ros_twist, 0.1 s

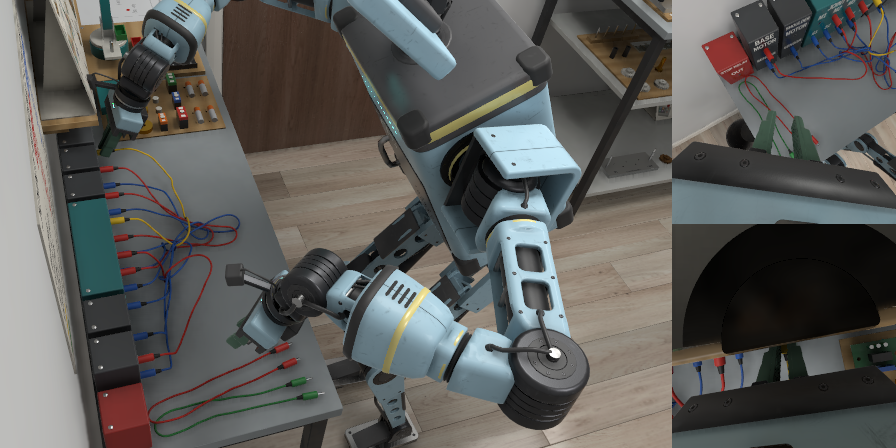R 613 -303 65, 45 1 -89, 2 -100 0, 11. L 480 284 176, 37 -32 -87, -67 -75 -1, 23. Base. Camera 668 899 1110, -32 -62 -72, -94 33 13

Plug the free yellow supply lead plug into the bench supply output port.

right_twist: {linear: {x: 0.014, y: 0.004, z: 0.000}, angular: {x: 0.00, y: 0.00, z: 0.00}}
right_gripper: {position: 0.000}
left_twist: {linear: {x: 0.000, y: 0.000, z: 0.000}, angular: {x: 0.00, y: 0.00, z: 0.00}}
left_gripper: {position: 0.023}
cmd_vel: {linear: {x: 0.000, y: 0.000}, angular: {z: 0.00}}
